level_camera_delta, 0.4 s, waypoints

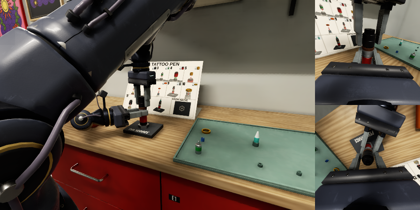R -62 168 605, 0 100 0, -71 0 70, 42. L -62 206 606, 92 1 39, 39 0 -92, 29. Base. Camera 288, -1 29 96, 100 3 0

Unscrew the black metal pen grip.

R501500500500600500500 L500500500500500500472 B500500500
